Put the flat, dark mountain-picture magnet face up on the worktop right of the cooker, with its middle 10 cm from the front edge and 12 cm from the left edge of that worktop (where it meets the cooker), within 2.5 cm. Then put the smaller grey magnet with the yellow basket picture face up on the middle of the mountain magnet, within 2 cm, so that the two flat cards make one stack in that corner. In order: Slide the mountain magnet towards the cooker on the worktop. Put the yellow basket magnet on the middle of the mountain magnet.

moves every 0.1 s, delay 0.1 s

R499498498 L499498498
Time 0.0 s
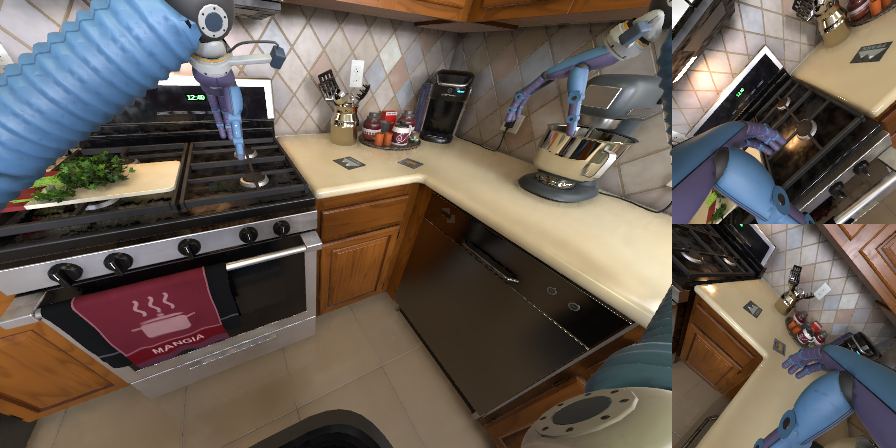C537 R623525394500600500460500592116t515473639i523611642m506611642r489611637e672567308 L449541373500600500541500409116t515527639i523389642m506389642r489388637e364551300

R492501504t500503501i500496500m500496500r500496500
R480507513500499500500t500506502i500493500m500493500r500493500
R469512521500498500500t500509502i500490500m500490500r500490500
R463515525500497500500t500510501i500490500m500490500r500490500
R460517528500497500500t500509503i500490500m500490500r500490500
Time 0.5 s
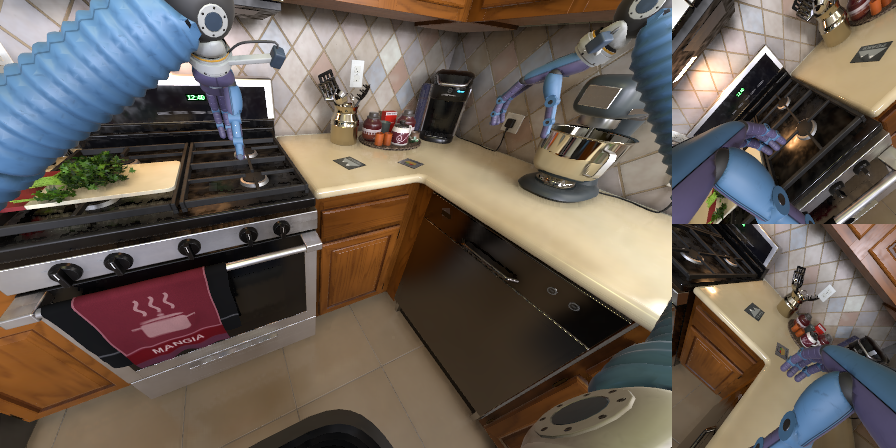C537 R614530401500600499458501591105t515481641i523601642m506602642r489602637e672562308 L449541373500600500540500409116t515527639i523389642m506389642r489388637e364551300

R459520530501497500500t500509501i500490500m500490500r500490500
R458520531501497501500t500511500i500490500m500489500r500489500
R457520532501497501500t500512500i500490500m500489500r500489500
R457519532501497501500t500504500i500489500m500489500r500489500e486440507
R457520533t500503500i500489500m500490500r500490500e480445514
